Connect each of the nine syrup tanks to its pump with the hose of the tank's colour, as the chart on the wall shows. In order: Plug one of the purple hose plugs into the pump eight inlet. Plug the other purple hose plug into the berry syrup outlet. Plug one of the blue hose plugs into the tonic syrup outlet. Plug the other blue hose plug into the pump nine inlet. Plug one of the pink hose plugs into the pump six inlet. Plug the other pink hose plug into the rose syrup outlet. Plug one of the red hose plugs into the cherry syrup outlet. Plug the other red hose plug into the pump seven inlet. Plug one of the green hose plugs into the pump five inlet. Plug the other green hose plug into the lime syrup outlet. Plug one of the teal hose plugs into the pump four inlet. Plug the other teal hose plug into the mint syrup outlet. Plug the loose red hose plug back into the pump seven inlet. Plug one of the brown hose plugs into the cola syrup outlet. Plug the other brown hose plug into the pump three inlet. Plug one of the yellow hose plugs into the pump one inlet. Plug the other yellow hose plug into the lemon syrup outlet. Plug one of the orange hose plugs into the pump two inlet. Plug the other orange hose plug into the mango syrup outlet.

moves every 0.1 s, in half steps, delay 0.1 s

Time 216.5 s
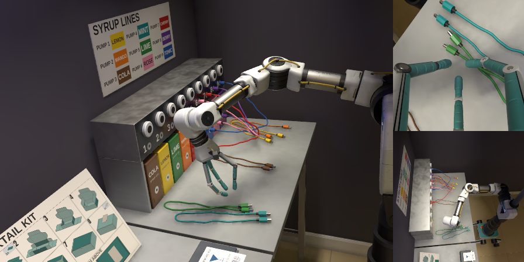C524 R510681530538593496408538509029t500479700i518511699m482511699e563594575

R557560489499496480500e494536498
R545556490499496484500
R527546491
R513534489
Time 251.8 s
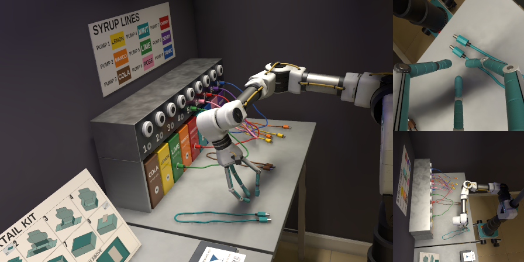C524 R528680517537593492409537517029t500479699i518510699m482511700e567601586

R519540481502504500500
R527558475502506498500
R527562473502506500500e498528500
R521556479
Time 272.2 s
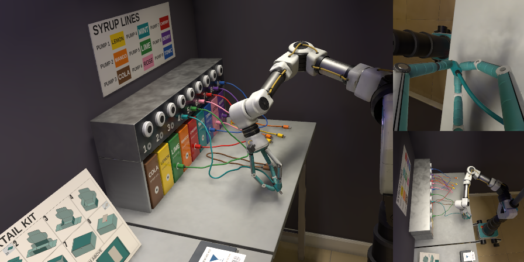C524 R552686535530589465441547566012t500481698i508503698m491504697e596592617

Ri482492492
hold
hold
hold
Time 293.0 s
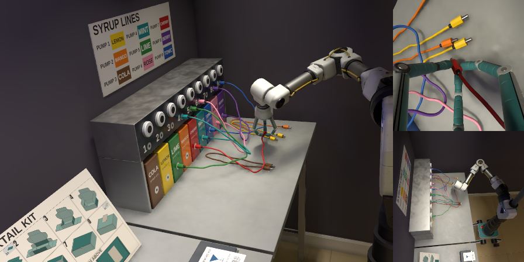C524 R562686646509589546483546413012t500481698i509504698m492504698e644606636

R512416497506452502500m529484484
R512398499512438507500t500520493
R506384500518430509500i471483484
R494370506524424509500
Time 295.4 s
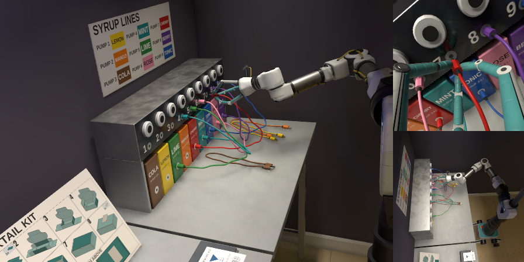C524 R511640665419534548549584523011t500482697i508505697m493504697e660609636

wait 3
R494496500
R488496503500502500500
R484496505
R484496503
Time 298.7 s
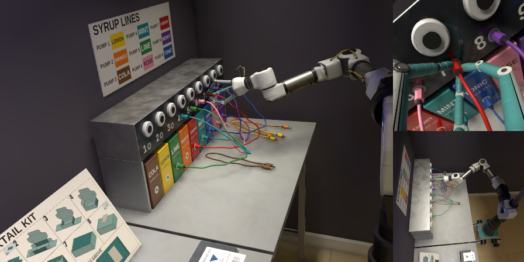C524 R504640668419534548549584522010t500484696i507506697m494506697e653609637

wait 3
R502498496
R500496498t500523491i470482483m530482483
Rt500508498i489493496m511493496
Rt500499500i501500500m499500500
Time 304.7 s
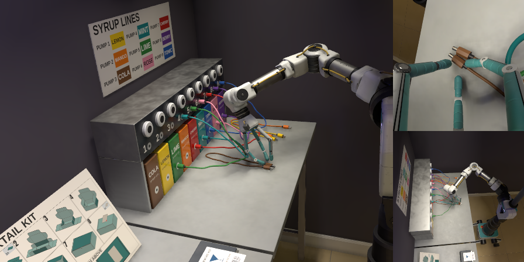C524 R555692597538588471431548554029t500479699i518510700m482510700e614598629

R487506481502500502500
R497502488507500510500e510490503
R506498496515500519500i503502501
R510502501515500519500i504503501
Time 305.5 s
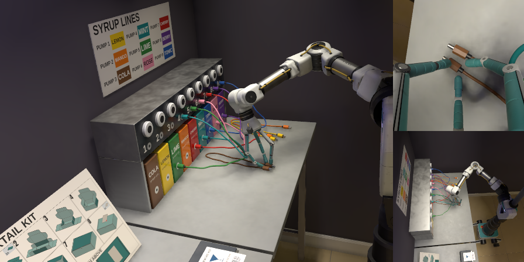C524 R554695595530593477427537557030t500478699i518510700m482510700e617597630

R515508487500500498500t500502501i498499500m503498500
R513512491494500492500t500499501i496498500m505497500
R508514494487500483500t500499500i496498500
Ri496498500m505497500
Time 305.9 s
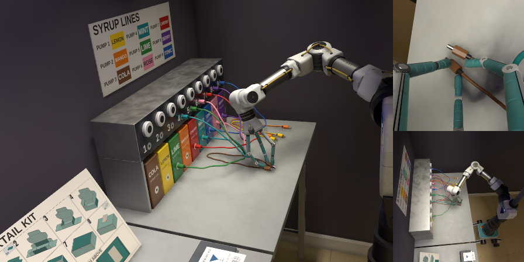C524 R555695594530592477427538557026t500479699i517509699m484509700e618597630

Ri496499500m505498500
R504506494496500494500i496499500m505499500
Rt500499500i496500501m500502500
R504498494t500502500i497500500m504499499
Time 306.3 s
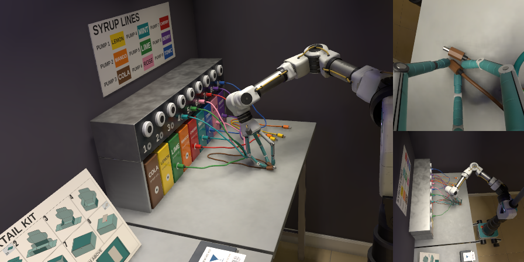C524 R556696594536589472430545555021t500476699i513505699m489505699e615599629

R504488496t500509498i490496497m511495496
R504476496t500516495i483492492m519490492
R502462496t500517494i480490491m522488490
R500450496
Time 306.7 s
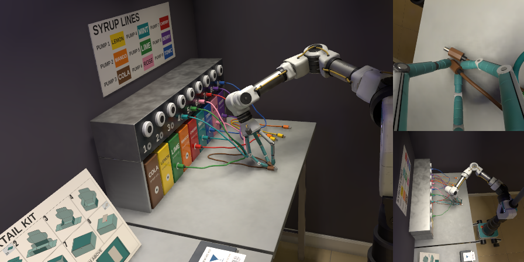C524 R556695594537588471430547554015t500480698i510504699m492505699e615599629

R500444496e508476498
R502454498t500513497
hold
hold
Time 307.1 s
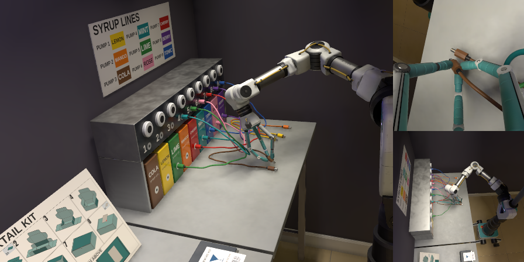C524 R556687594537589471430547554012t500482697i510504698m492504698e616595629

R500494498
hold
hold
hold
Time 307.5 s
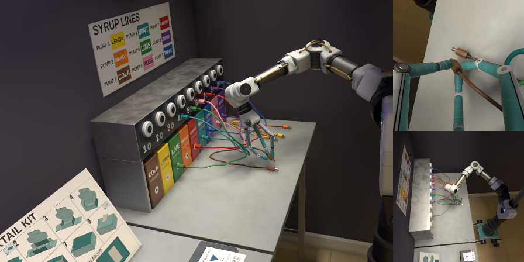C524 R556686594537588471430547554012t500482698i510504698m492505698e616595629

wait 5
R525498489491470516500t500516495i478488490m523487489
R549500481482440531500t500522492i470484485m530482484
R570502460476416543500t500523491i469483484m531482483
R576504436476406545500m531481483e589518527
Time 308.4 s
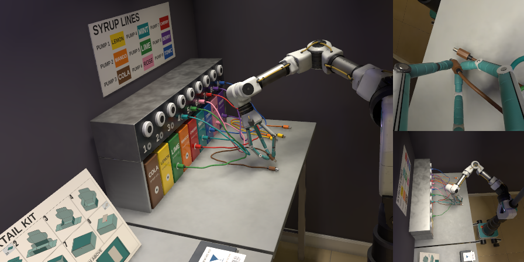C524 R559686593535589472422544544012t500482698i510504698m493505698e620595630

R553504403476404543500i469483484e545512512
R521504373476404539500
R480504349476404533500
R447502335476406531500e395504470
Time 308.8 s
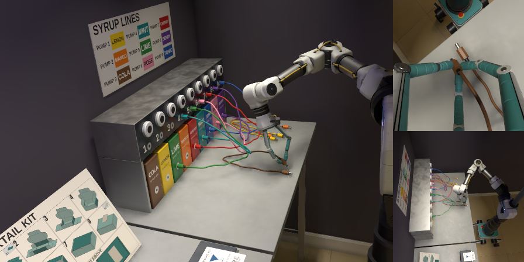C524 R567688581527593476404526495011t500483697i509504698m493505698e629597633

R425500326478406529500
R413498323479410527500
R411488323483420527500e354500428
R417474323487432525500e362490420
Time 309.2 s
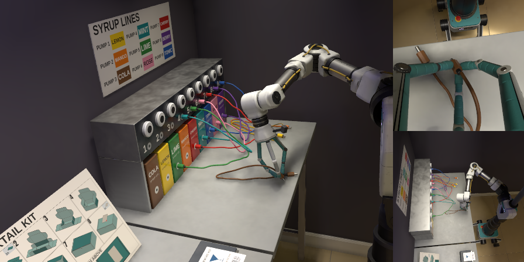C524 R558688556524595478416509446011t500483697i509504698m493505698e610598627

R435450324494446528500e382472415
R447428331500458530500e402454415
R432422358506466534500e415446411
R398428392512470539500
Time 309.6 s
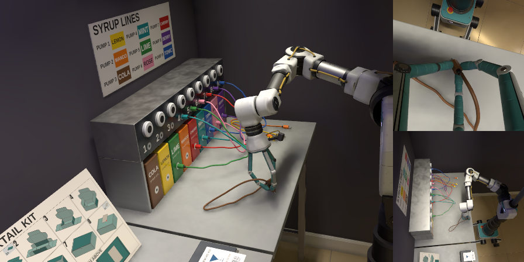C524 R546682530518597481438496421011t500483697i509504698m493505698e590594613

R359448436518468545500
R338472467523460549500
R326492493533446558500e450488433
R323506508543432564500e455492435
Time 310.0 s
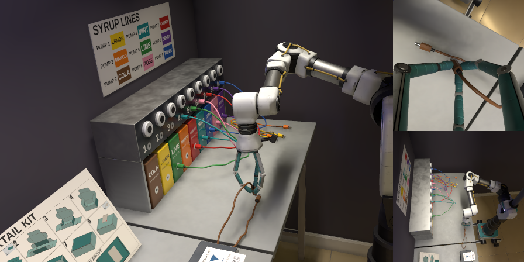C524 R527674517499600490455491411011t500483697i509504698m493505698e578587599

R323516520558420569500e459494438
R326524529570414568500e459502438
R328530539583412563500e458510434
R331536545593412557500e456518431
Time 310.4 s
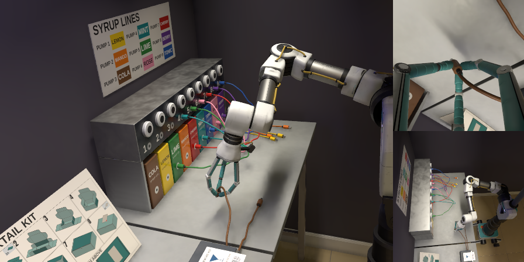C524 R497676520466594509492507401011t500483697i509504698m493505698e571586588

R343542556602414548500
R360542565612418540500e459560448
R390544568623424531500e465604472
R418544566625434525500e476638497
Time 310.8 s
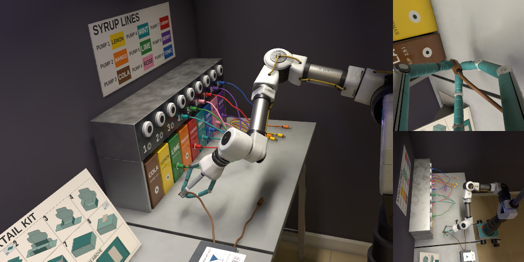C524 R473679527438574526523549416011t500483697i509504698m493505698e564589577

R449532557605452518500e487630511
R474522541577468514500e497602514
R491512524546484508500e501564512
R495506512524492505500
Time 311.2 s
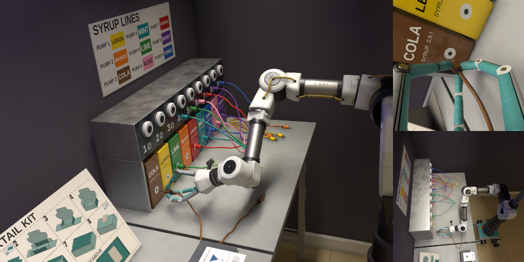C524 R458684539418542538534590474011t500483697i509504698m493505698e561607577

hold
hold
hold
hold
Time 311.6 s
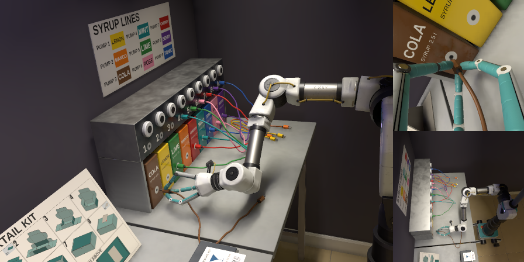C524 R457684540416536539533593485011t500483697i509504698m493505698e561612577

hold
R502498498
R498498500500500498500
R492500504498500494500e504510508
R488498505496500494500e505516512
R486500505e505524514
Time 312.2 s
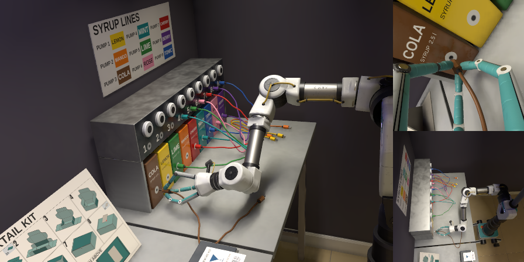C524 R456685541416538539534593484011t500483697i509504698m493505698e562612577

R488498505e505522510
R490498503
R490498503
R490498503t500521492i469483483m531480482
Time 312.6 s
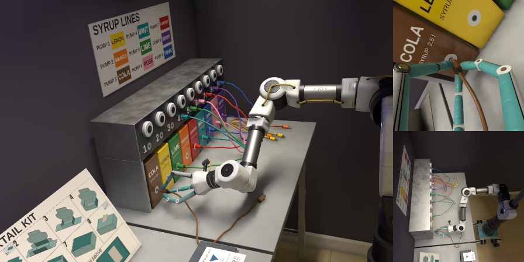C524 R454685542417540539536592483011t500483697i509504698m493505698e562615579

R490500503
R488498505
R490498505
hold
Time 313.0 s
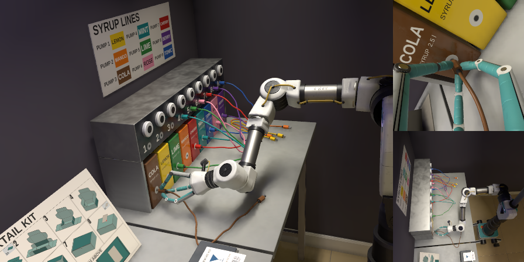C524 R453685543417539539536592483011t500483697i509504698m493505698e562615579

hold
hold
hold
hold
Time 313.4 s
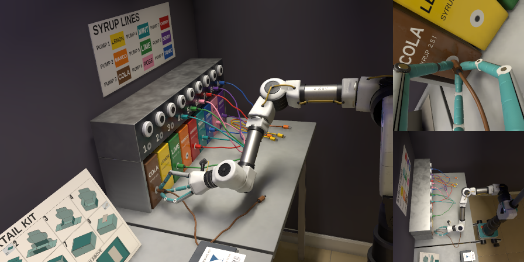C524 R452685543417539538536592483011t500483697i509504698m493505698e562615579

hold
R494498504t500529489i460478476m539474475
R487498509t500531487i458476474m541473472
R483498513m542473472
R479498515
R479498517
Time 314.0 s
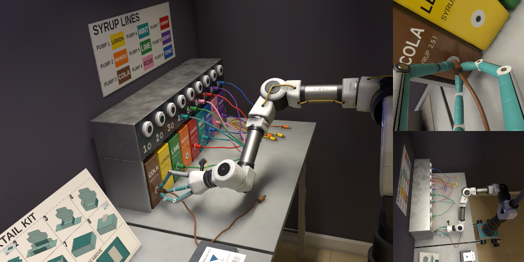C524 R451685543416539538536592483010t500485696i509505698m494506698e562615579

R477498517t500529489i458474473m542471471e502514504
R479498517t500530488i459475474m542473473e502516504
R485500513e502516504
R494500508e502516504
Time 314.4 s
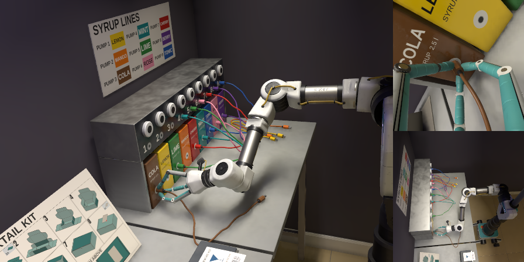C524 R450685544416539538536592483010t500486696i508506698m494507698e563617579

R500500502e502518504
R504500496e502516504
R506500494
R506500494
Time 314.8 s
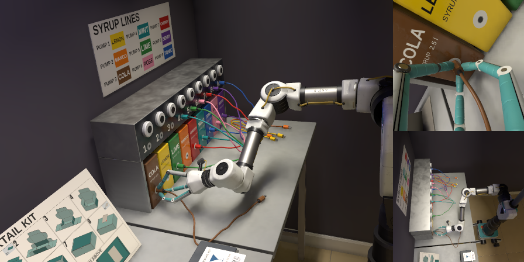C524 R450685544417539538536592483010t500485696i508506698m494507698e563619580

R506500494
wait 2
R502498498
R500498500t500524491i468482482m532480481
Rt500508497i488493495m511493495
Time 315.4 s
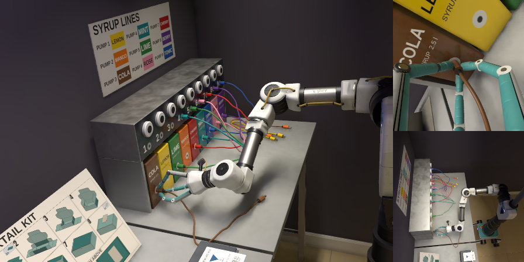C524 R450685544417539539535592483010t500484696i508505698m494506698e563619580

Rt500499500i501500500m499500500
Rt500499500i501500500m499500500
Rt500499500i501501500m499501500
Rt500498500i501501500m499501500
Rt500494501i506503500m495503500
R500498498t500490502i509505500m488505500
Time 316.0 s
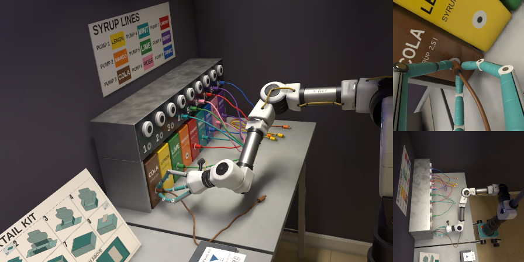C524 R450685544417539539536592483017t500480696i511507698m491508699e563619580

Ri508504501
Rt500497502i505503501m493502501
R502496496t500497502
R517488489t500497502
